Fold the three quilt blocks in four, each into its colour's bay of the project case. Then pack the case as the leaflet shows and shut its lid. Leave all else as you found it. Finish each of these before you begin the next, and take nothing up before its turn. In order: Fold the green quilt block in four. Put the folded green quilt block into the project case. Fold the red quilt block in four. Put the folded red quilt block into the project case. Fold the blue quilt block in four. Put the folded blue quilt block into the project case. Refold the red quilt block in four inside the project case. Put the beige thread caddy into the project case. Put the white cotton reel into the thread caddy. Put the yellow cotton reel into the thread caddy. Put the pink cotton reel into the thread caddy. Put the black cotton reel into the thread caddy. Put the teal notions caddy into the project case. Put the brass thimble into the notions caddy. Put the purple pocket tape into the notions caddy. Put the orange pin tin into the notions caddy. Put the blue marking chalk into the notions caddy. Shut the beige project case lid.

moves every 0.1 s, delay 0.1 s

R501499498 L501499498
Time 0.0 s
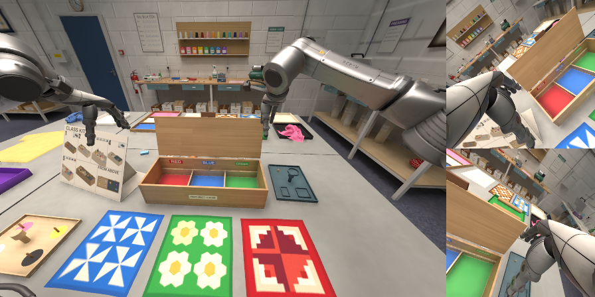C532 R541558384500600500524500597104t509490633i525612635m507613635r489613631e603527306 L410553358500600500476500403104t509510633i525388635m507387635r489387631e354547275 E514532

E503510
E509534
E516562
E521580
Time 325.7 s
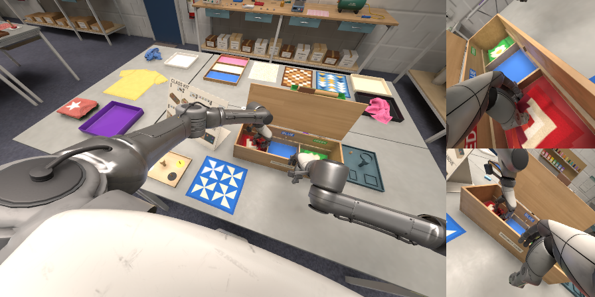C554 R576644323500600500521500598071t511507634i525594635m506594636r489595631e643589245 L553674382480598507407478531025t515469634i525429635m507428635r489429632e474589343 E520554

L509495493497500491500
L510493493496501489500m500490502
L509491494496501490500
L509487495498501493500
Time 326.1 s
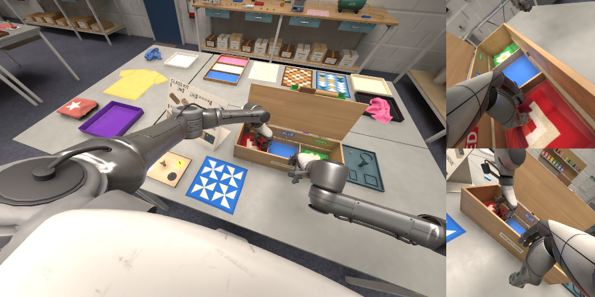C554 R576644323500600500521500598071t511507634i525594635m506594636r489595631e642589245 L556673381491600503406491532024t515469634i525429635m507429636r489429632e470591343 E520554

L507485495499500496500
L503484497499500497500m500496500
L500483498m500503499
L499483499499500499500m500508498
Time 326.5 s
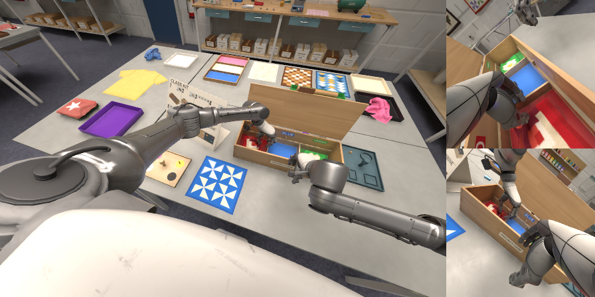C554 R576644323500600500521500598071t511507634i525594635m506594636r489595631e642589245 L559667380499600501405499532029t515469634i525429635m507419637r489429632e467590344 E520554

L498484500m500508498
L498484499e499490506
L499485498e499491505
L499488499m500501500
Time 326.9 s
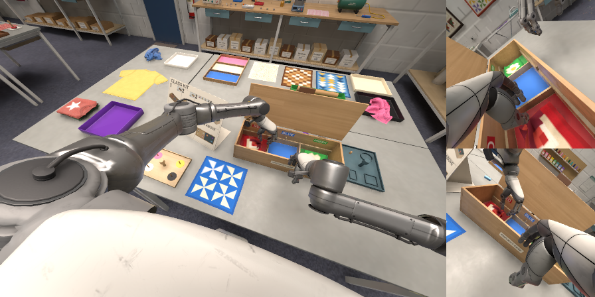C554 R576644323500600500521500598071t511507634i525594635m506594636r489595631e642589245 L559661380500600500405500532025t515470634i525429635m507428635r489429632e464587346 E520554

L499492499
hold
hold
hold
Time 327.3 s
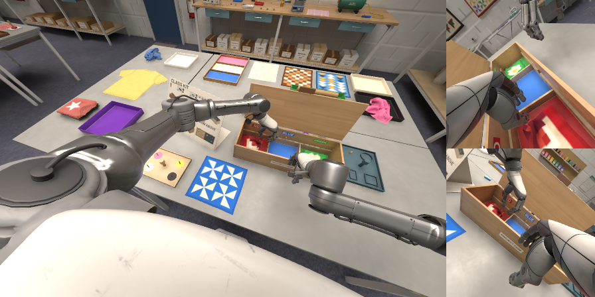C554 R576644323500600500521500598071t511507634i525594635m506594636r489595631e642589245 L559657380500600500405500532024t515470634i525429635m507429635r489429632e463585347 E520554

L495500500
L491501503
L487502505
L486504506
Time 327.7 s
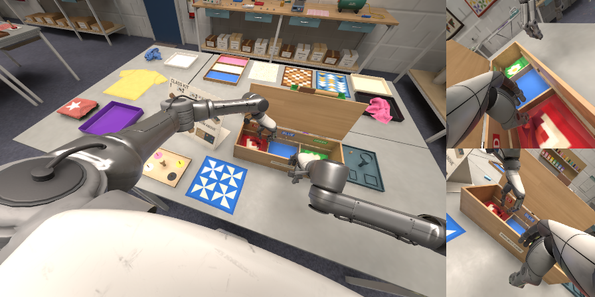C554 R576644323500600500521500598071t511507634i525594635m506594636r489595631e642589245 L557658381500600500405500532024t515470634i525429635m507429635r489429632e462586347 E520554

L486506505
L487507505
L488507505
L490507504
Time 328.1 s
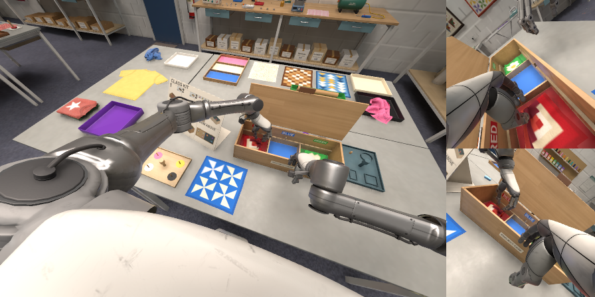C554 R576644323500600500521500598071t511507634i525594635m506594636r489595631e642589245 L552661383500600500405500532024t515470634i525429635m507429635r489429632e459587347 E520554

L490509504
L491510504
L492511503
L493512502
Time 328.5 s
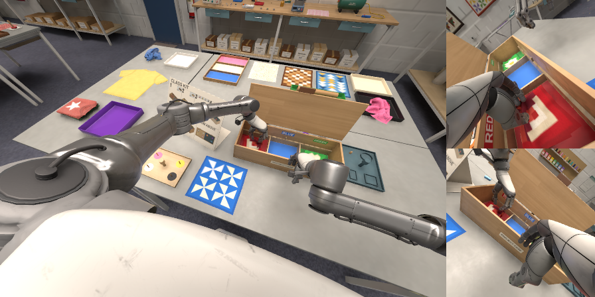C554 R576644323500600500521500598071t511507634i525594635m506594636r489595631e642589245 L548665386500600499405500532024t515470634i525429635m507429635r489429632e459589346 E520554

L496512501
L500511500
L505510498
L509509496
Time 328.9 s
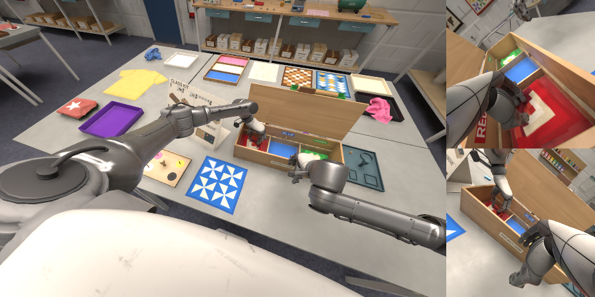C554 R576644323500600500521500598071t511507634i525594635m506594636r489595631e642589245 L548671386500600499405500532024t515470634i525429635m507429635r489429632e461591345 E520554

L509510495
L507510495
L505509496
L503506498t500497500i500501500r500503500
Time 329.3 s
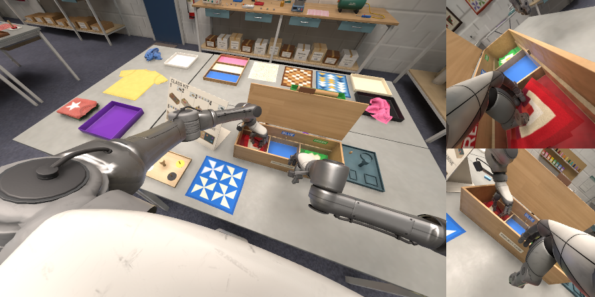C554 R576644323500600500521500598071t511507634i525594635m506594636r489595631e642589245 L552676385500600499405500532024t515470634i525429635m507429635r489429632e467593342 E520554

L501503498t500493498i500503499m500502499r500505500
Lt501489497i499506499m500503499
Lt500492498i499504499r500503500
Lt500497499m500501500
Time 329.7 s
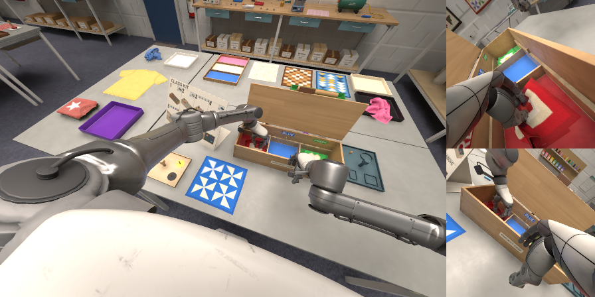C554 R576644323500600500521500598071t511507634i525594635m506594636r489595631e642589245 L553677385500600500405500532014t517462632i524433634m507431634r489433632e470594341 E520554

Lt499501501r500502500
Lt499503501i501498501m500500501
Lt499503501
Lt499503501r500501500
L498496499r500501500
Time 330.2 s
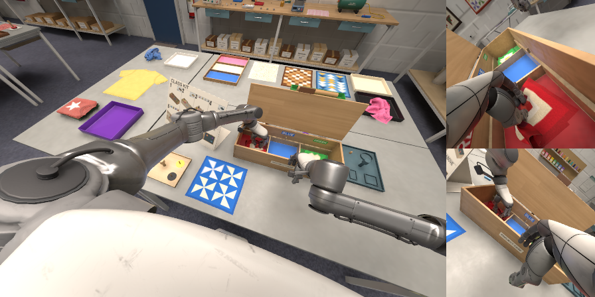C554 R576644323500600500521500598071t511507634i525594635m506594636r489595631e642589245 L553677385500600500405500532014t517463633i525433635m507432635r489435632e470594341 E520554

L499491499t499502501r500501500
L499484499e496491506
L499479498r500501500
L499477497t499503500i500498500m500498500r500494500
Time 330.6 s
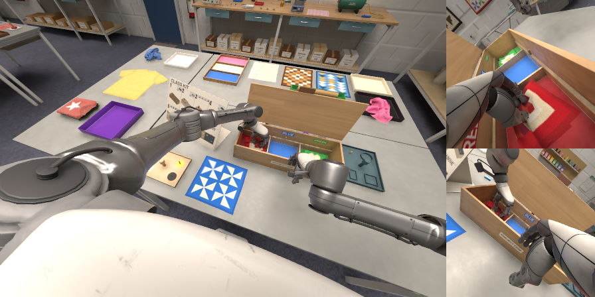C554 R576644323500600500521500598071t511507634i525594635m506594636r489595631e642589245 L553674385500600500405500532017t516465634i525432635m507432635r489436632e467592343 E520554

L501476495t499504500i500497500r500493500
L501476495m500498500
L500477493
L500480492
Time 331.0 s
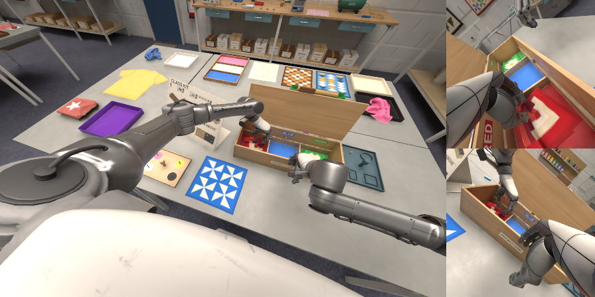C554 R576644323500600500521500598071t511507634i525594635m506594636r489595631e642589245 L553664384500600500405500532023t515469634i525430635m507430635r489430632e462588346 E520554

L499483493
L499489495
L499495497
hold
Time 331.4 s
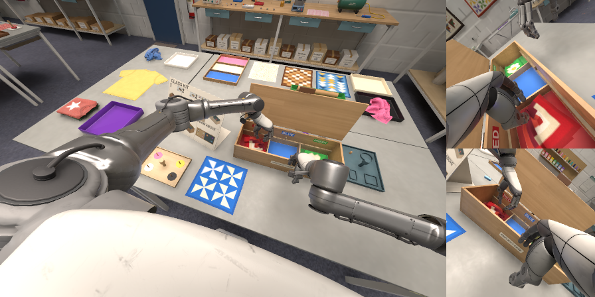C554 R576644323500600500521500598071t511507634i525594635m506594636r489595631e642589245 L553657381500600500405500532024t515469634i525429635m507429635r489429632e458586348 E520554

hold
hold
R498500499500501500500t501503500i500497500m500496500r500497500 L497484498500497500500t499504500i500496500m500496500r500495500
R496501499500502500500t501505500i500495500m500495500r500495500 L494470497500493500500t499508500i500493500m500492500r500492500e483485508
R494501499500503500500i500495500m500495500r500495500 L490466495500489500500t498510500i500490500m500490500r500490500
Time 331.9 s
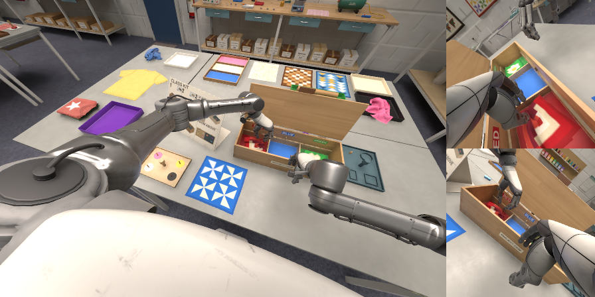C554 R576644323500600500522500598070t512508634i525594635m506593636r489595631e642590245 L553655381500600500405500530026t515470634i525428635m507428635r489428632e456585348 E520554

R494502499500503499500t499500500i500499500m500499500r500496500 L488470491500487500500t498511500i500489500m500489500r500490500
R494503500500502499500t500509500i500495500m500497500 L485479488500485500500t498510500i500490500m500491500r500490500
R494503500500502500500t500501500i500499500m500498500 L483489485500483500500t499506500m500494500
R494503500t500503500i500498500 L482494481499483500500
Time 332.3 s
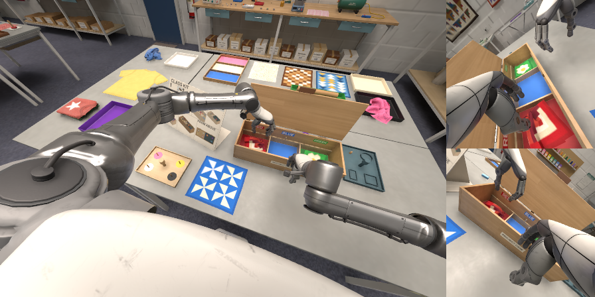C554 R574645323500600500525500597060t512513634i525589635m506589636r489589631e640592247 L549643378500600500401500512052t513483634i525415635m507415635r489415632e444579351 E520554

R493504500500501500500t500498500i500501500 L480495478499483499500
R493504500500501500500 L479496477500483499500
R493504500500502500500 L478498476500483500500
R493504500 L479498476500483500500
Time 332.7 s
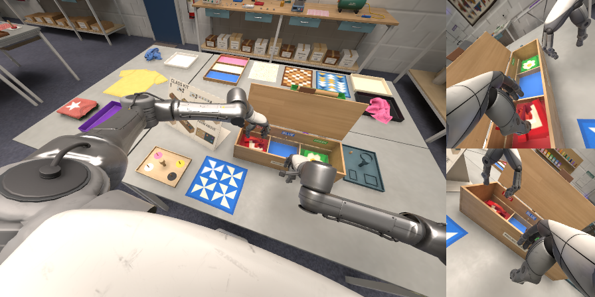C554 R571647324500600499527501596057t513514634i525588635m506587636r489589631e638595248 L541640369500600500401500486057t513486634i525412635m507412635r489412632e430584347 E520554

R493505500501501499500 L480499477500483500500
R494505499501502499500 L482500479500483501500
R494505499500502500500 L483501480500483501500
R494505499 L485503481500483501500
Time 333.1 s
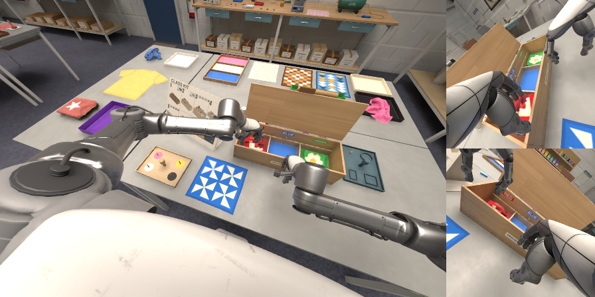C554 R569649324501600500530500595058t513514634i525588635m506587636r489589631e635599250 L533640360501600500408501461057t513486634i525412635m507412635r489411632e421592341 E520554

R495505499500501500500 L485505483500483501500
R495506499500502500500 L486508484500483501500
R495506499500502500500 L486510484500483501500
R495506499500502500500 L487513484500483500500
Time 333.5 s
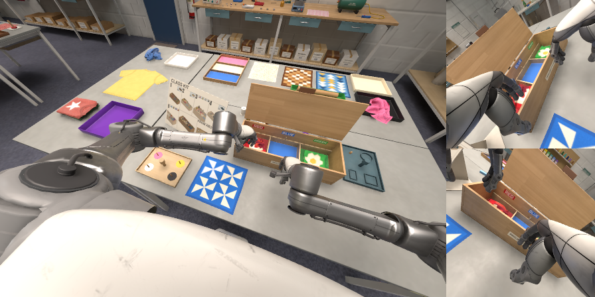C554 R567652324500600500532500595058t513514634i525588635m506587636r489589631e633602250 L526641353501600500421501439057t513486634i525412635m507412635r489411632e417601334 E520554

R495506499 L487515485500483500500
R495506499500502500500e495504504 L488518486500483501500e502521482
R495506499e495503504 L489519487500483501500
R496506499500501500500e495504503 L490521488500483501500
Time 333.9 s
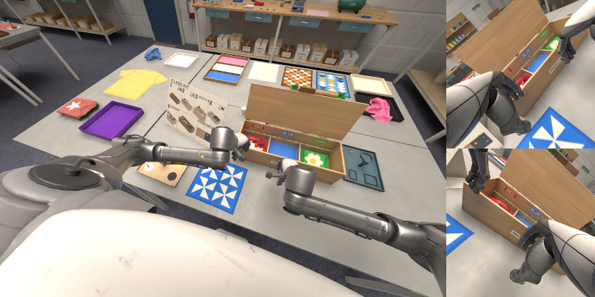C554 R565655324500600500534500594058t513514634i525588635m506587636r489589631e631604251 L521647347501600500439501421057t513486634i525412635m507412635r489411632e417611325 E520554

R496507499500501500500e495506501 L491522488500484501500
R496506499500502500500e495506501 L492520490500486501500
R497504499e496503501 L494515492500490501500
Re499501501 L497508495500495501500
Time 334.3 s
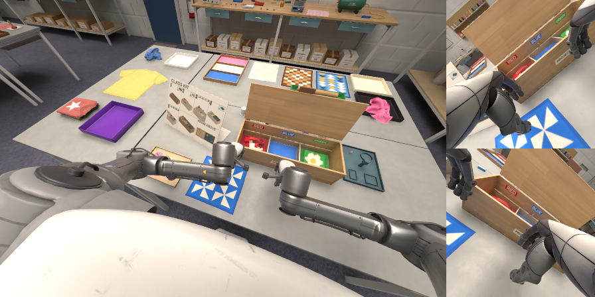C554 R563658324500600499536501593058t513514634i525588635m506587636r489589631e628606252 L517656343501600500459501409057t513486634i525412635m507412635r489411632e418619317 E520554

hold
hold
hold
hold
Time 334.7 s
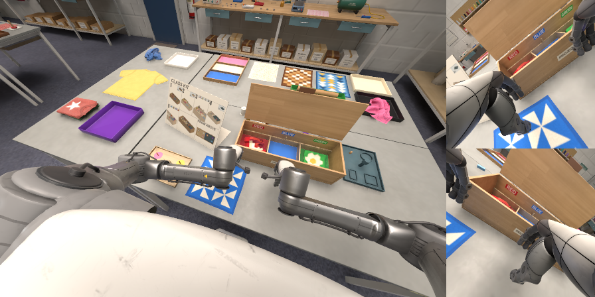C554 R563658324500600499537501593058t513514634i525588635m506587636r489589631e628607252 L517658342500600500463500407057t513486634i525412635m507412635r489411632e419621315 E520554

hold
L500500499
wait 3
B498503500
B494513500
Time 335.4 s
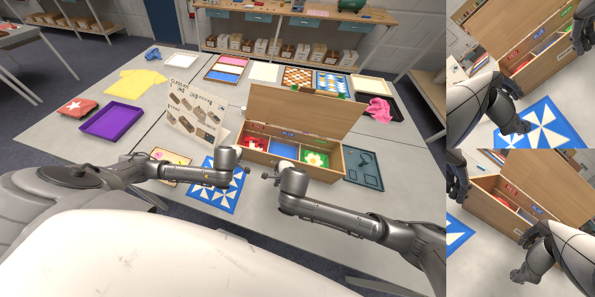C554 R563658324500600499537501593058t513514634i525588635m506587636r489589631e628607252 L517658342500600500463500407057t513486634i525412635m507412635r489411632e419621315 E520554

R498499498 B488526500
B482538500
B478548500
B476553500
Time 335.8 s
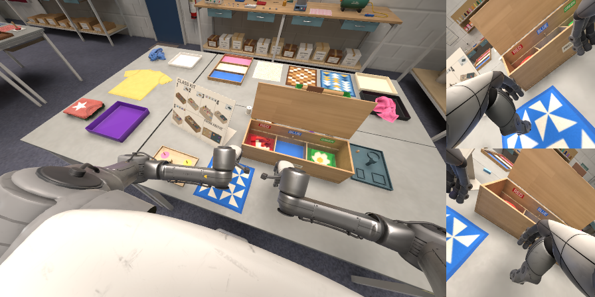C554 R562658324500600499537501593058t513514634i525588635m506587636r489589631e629607252 L515658342500600500463500407057t513486634i525412635m507412635r489411632e420621315 E520554

B475553500
B477549500
B481541499
B486530500
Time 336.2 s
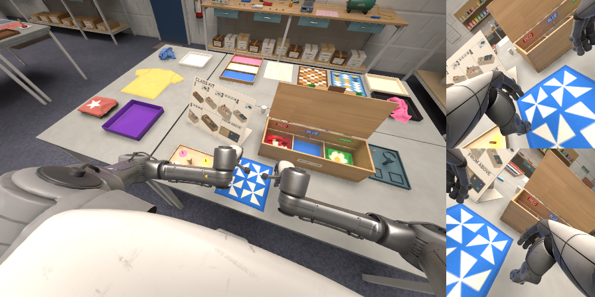C554 R563658324501600499537500593058t513514634i525588635m506587636r489589631e632607252 L517658342501600500463500407057t513486634i525412635m507412635r489411632e423621315 E520554

B492517500
hold
hold
hold
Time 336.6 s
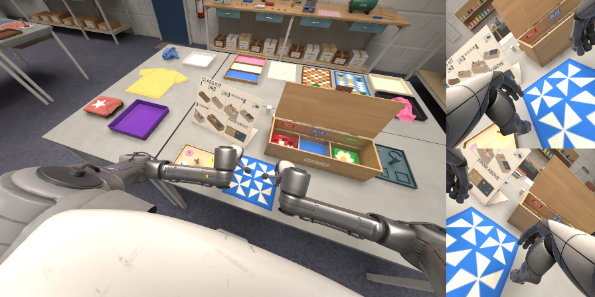C554 R564658324500600499537501593058t513514634i525588635m506587636r489589631e629607252 L518658342500600500463500407057t513486634i525412635m507412635r489411632e421621315 E520554

hold
hold
hold
hold
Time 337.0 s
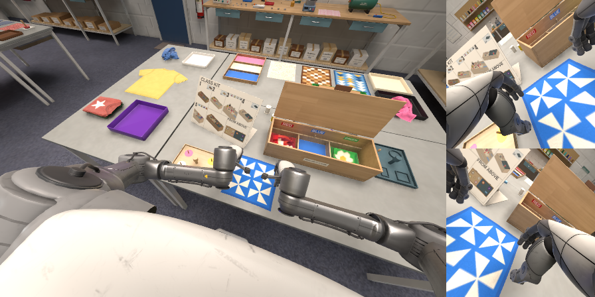C554 R563658324500600499537500593058t513514634i525588635m506587636r489589631e628607252 L517658342500600500463500407057t513486634i525412635m507412635r489411632e419621315 E520554

hold
R500506499 L501506499
R500514499 L500514499
R500521499 L499521499
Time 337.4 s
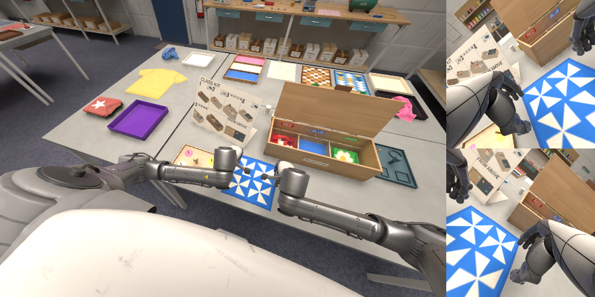C554 R563660324500600499537501593058t513514634i525588635m506587636r489589631e628607252 L517660342500600500463500407057t513486634i525412635m507412635r489411632e419621314 E520554

R500525500 L499525499
R499528500e495508496 L500528498
R499528499e495507496 L500527498
R500522499501500500500e495506496 L500522499
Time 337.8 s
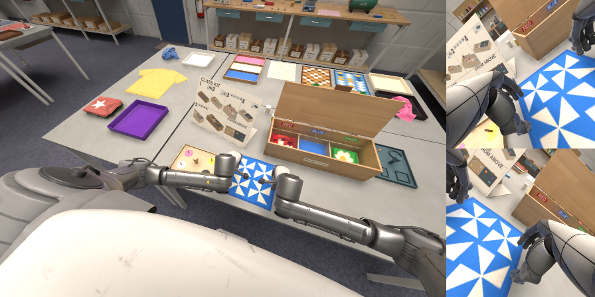C554 R563672324500600499537501593058t513514634i525588635m506587636r489589631e626611249 L517672342500600500463500407057t513486634i525412635m507412635r489411632e419624311 E520554

R500516499 L499517499
R499509499 L499509499
hold
hold
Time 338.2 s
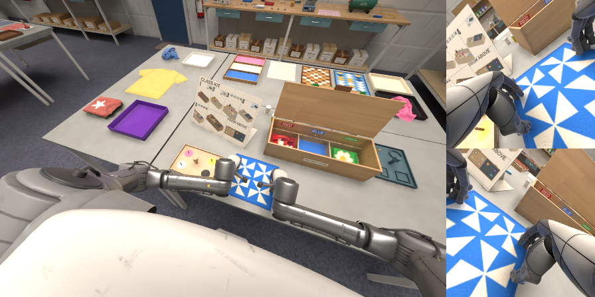C554 R563678324500600500537500593058t513514634i525588635m506587636r489589631e624613248 L517678342500600500463500407057t513486634i525412635m507412635r489411632e419626308 E520554

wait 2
R500502499 L499502500
R500504498 L500505500
R499506498 L500506499e502500502
R499505498 L500505499
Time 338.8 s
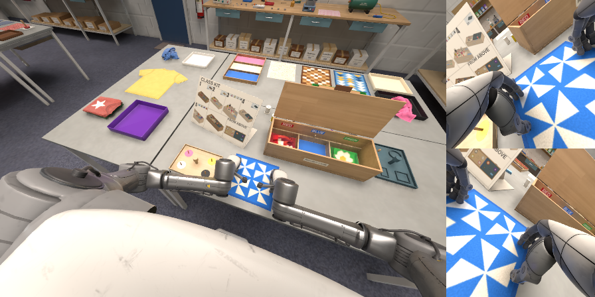C554 R563679324500600500537500593058t513514634i525588635m506587636r489589631e624614247 L517680342500600500463500407057t513486634i525412635m507412635r489411632e419626308 E520554

R499503499 L500503499
hold
R500501499500500500500m500501500 L499501499
Rm501501500
Rt500502500i500498500m501499500r500498500 Lt501497500i500502501m500501501r500502500
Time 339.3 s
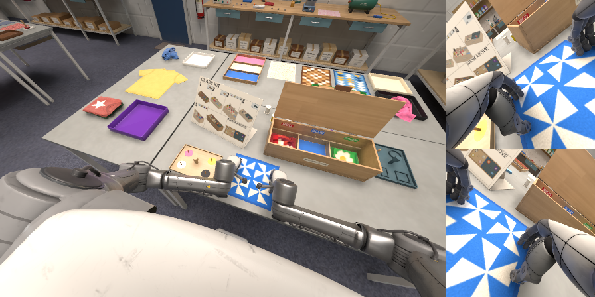C554 R563680324500600500537500593058t513514634i525588635m506587635r489589631e623614247 L517680342500600500463500407057t513486634i525412635m507412635r489411632e419626308 E520554

Rt501505500i500495500m500495500r500495500 Lt501493500i500505500m500504500r500505500
Lt501494500i500505500m500505500
Ri500495500m500495500r500495500 Lt501496500i500505500m500505500r500505500
Rt501504500i500495500m500495500r500495500 Lt501496500i500505500m500505500r500506500
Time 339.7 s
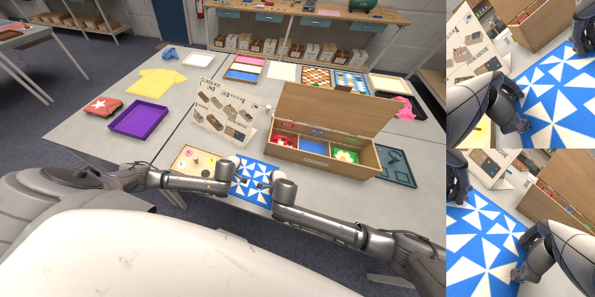C554 R563680324500600500537500593051t513517634i525584635m506583635r489584631e623614247 L517680342500600500463500407049t513481634i525416635m507416635r489416632e419626308 E520554

Rt501504500i500495500m500495500r500495500 Li500505500m500505500r500506500
Rt501504500i500495500m500495500r500495500 Lt501496500i500505500m500505500r500506500
Rt501505500i500495500m500495500r500495500 Lt501496500i500505500m500504500r500506500
Ri500495500m500495500r500495500 Lt501496500i500505500m500504500r500506500
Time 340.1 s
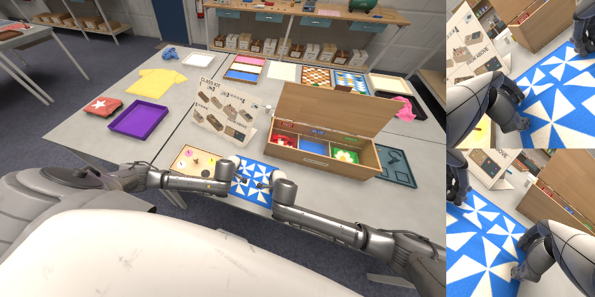C554 R563680324500600500537500593042t514520634i525578636m506577635r489578631e623614247 L517680342501600500463500407040t514478634i525421635m507423635r489424632e419626308 E520554

Rt501505500i500495500m500495500r500495500 Lt501495500i500505500m500504500r500506500
Rt501505500i500494500m500495500r500495500 Lt501495500i500505500m500504500r500506500
Rt501505500i500494500m500495500r500495500 Lt501495500i500505500m500504500r500506500
Rt501505500i500494500m500495500r500495500 Lt501494500i500505500m500504500r500506499
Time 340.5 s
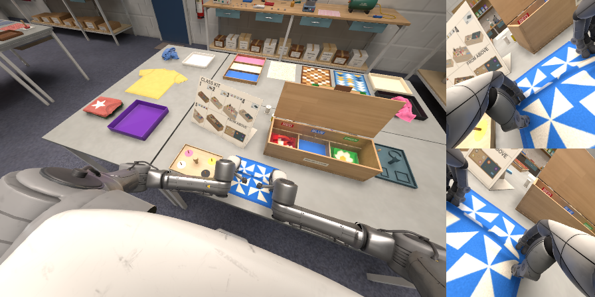C554 R563680324500600500537500593030t514525634i525572636m506570635r489571631e623614247 L517680342501600500463500407031t514475634i525427635m507428635r489432632e419626308 E520554

Rt501505500i500494500m500495500r500495500 Lt501494500i500505500m500504500r500506499
Rt501505500i500494500m500495500r500495500 Lt501494500i500505500m500505500r500506500
Rt501505500i500494500m500495500r500495500 Lt501493500i500505500m500505500
Rt501505500i500494500m500495500r500495500 Lt501493499i500505500m500505500r500505500
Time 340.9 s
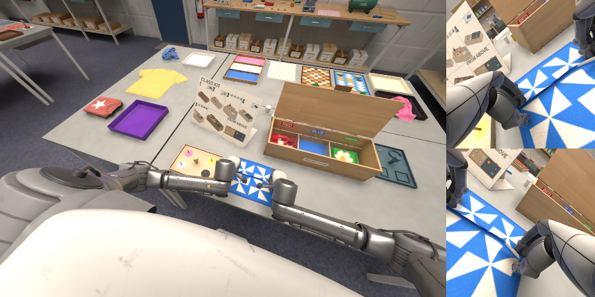C554 R563680324500600500537500593018t515530634i525565636m506564635r489565631e623614248 L517680342500600500463500407021t515471635i525433636m507433635r489439631e419626309 E520554

Rt501505500i500493500m500495500r500495500 Lt501492499i500506500m500505500r500506500
Rt501505500i500493499m500495500r500495500 Lt501492499i500506500m500505500r500506500
Rt501505500i500493499m500495500r500495500 Li500506500m500505500r500505500
Rt501505500i500494499m500495500r500495500 Lt501496500i500506500m500505500r500504500
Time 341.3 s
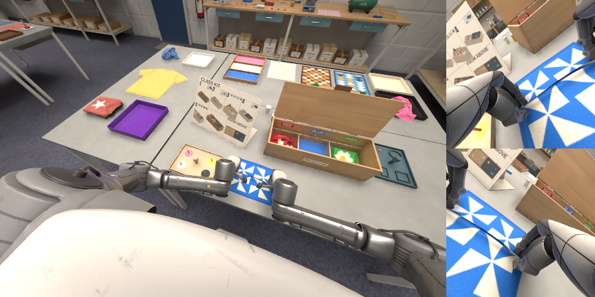C554 R563680324500600500537500593006t516535634i525557636m506557635r489558632e623614247 L517680342501600500463500407006t516462634i525440636m507440635r489446632e419626308 E520554

Rt501506500i500495499m500495500r500494500 Lt501496500i500506499m500505500
Rt501506500m500496500 Lt501496500i500506499m500505500
Rt501504499i499499500m500498499 Lt501494500i499505499m500506500
Rt502513496i498494498m500495498 Lt501494500
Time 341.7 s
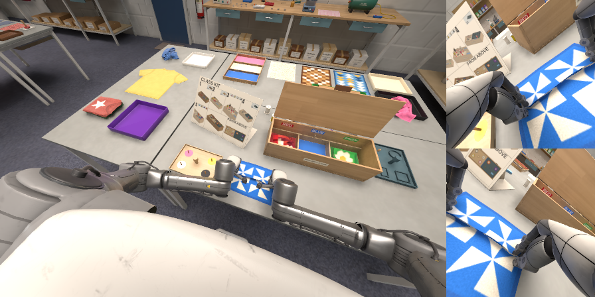C554 R563680324500600500537500593000t516537636i526554635m507554636r489552632e623614248 L517680342501600500463500407000t517461635i526445636m507445636r489449632e419626308 E520554

Rt503522492i497489495m499493496 Lt501493498i498504498m500502499
Rt503527490i496486494m499491496 Lt502483494i497510496m499505497
Rt503527489 Lt503475490i496515494m499508496
Rt503527489 Lt503472489i496516493m499509496
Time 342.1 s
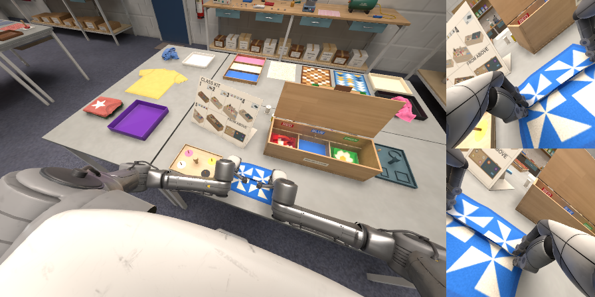C554 R563680324500600500537500593000t516538635i525554636m507554636r489551632e623614248 L517680342500600500463500407000t517460635i525446636m506446636r489449632e419626309 E520554

Rt503527490 Lt503473489
Rt503527490 Lt503473489
R500501498t503527490 L499501499t503473489
R500496498t503527490 L499496499t503473489
R500490498t503527490i497485494 L499490499t503473489
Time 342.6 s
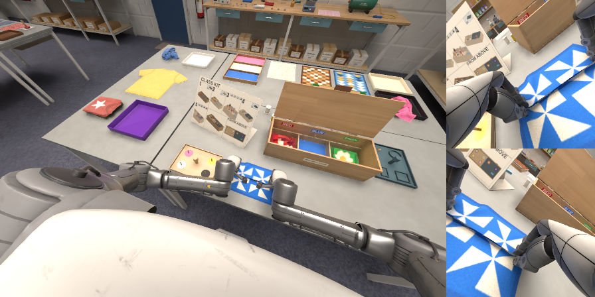C554 R563680324500600500537500593000t516538635i524554636m507554636r489551632e623614247 L517680342500600500463500407000t517460635i525446636m506447636r489449632e419626308 E520554

R500482499t503527490 L499482498t503473489
R500478499t503527490e506491506 L498477498t503473489
R500477498t503528489m499490495e507490507 L497476498t503473489
R500478496499500500500t503528489 L497477497t503473489
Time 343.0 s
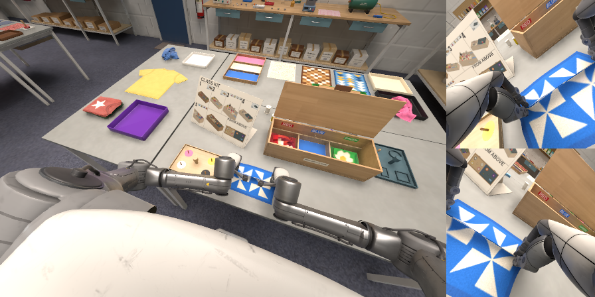C554 R563672324500600500537500593000t516538635i522553635m507554637r489551632e625612248 L516672341501600500463500407000t517460635i525446636m506447636r489449632e418625309 E520554

R500478495498500500500t503528489 L498478496499500501500t503473489e501494508
R500477494498500501500t503528489 L497477495t503473489e502494509
R499477493t503528489 L496478494498500501500t503473489e501495508
R498478491498500500500t503528489 L496478493t503473489e501496507
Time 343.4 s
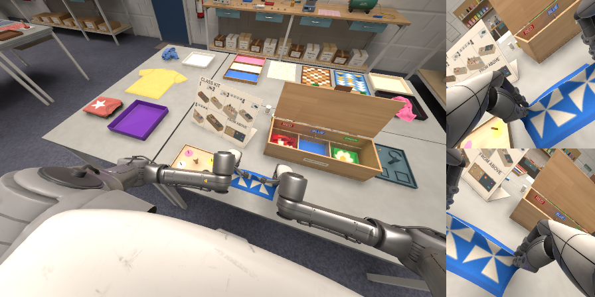C554 R562663322499600498537502593000t516538635i522553635m507554637r489551632e627609249 L516663340500600499463499407000t517460635i525446636m506447636r489449632e418623312 E520554

R498478491497500500500t503528489 L496478493498500501500t503473489
R499478491497500500500t503528489 L495479493497500502500t503473489
R499478491497500501500t503528489 L495480492497500502500t503473489
R499479491496500501500t503528489 L495480492496500502500t503473489
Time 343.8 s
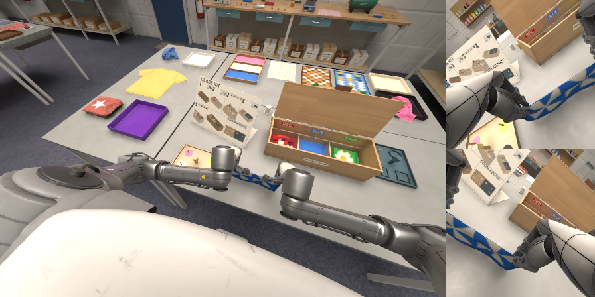C554 R561653318498600495537505593000t516538635i522553635m507554637r489551632e629607251 L514654336499600495464495407000t517460635i525446636m506447636r489449632e419621314 E520554

R500483492496500501500t503528489e504490507 L496483493496500502500t503473489
R500488494496500500500t503528489 L497487494497500502500t503473489
R501493496t503528489 L497493497t503473489
R501497498499500500500t503528489 Lt503473489
